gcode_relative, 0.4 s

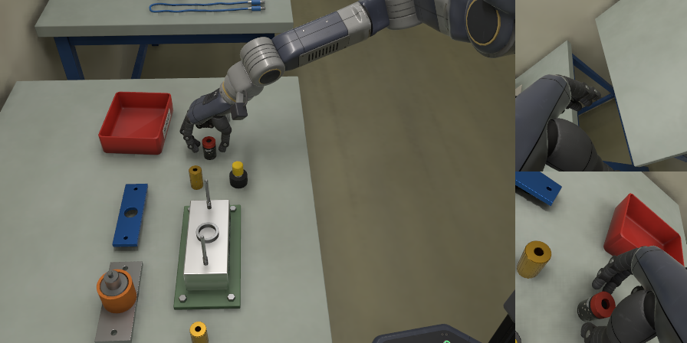R 505 -444 31, 0 0 -100, 95 -32 0, 41, tips 15 19 124, 24 74 126, 6 75 125, -10 40 63, -22 40 56. L 413 302 276, 0 0 -100, -100 0 0, 96, tips 15 12 123, 21 -106 124, 4 -106 125, -13 -107 122, -28 -104 102. Base. Camera 540 358 760, -12 -69 -71, -98 18 -1

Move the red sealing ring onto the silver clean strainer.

T1 G91 G1 X-0.2 Y-1.1 Z45.4 A0.0 B0.0 C-3.4 S41.5
T1 M100 (index) 0.1 1.1 0.0
T1 M100 (middle) 0.0 0.9 0.0
T1 M100 (ring) 0.1 0.4 2.7
T1 M100 (little) -0.3 0.1 0.9
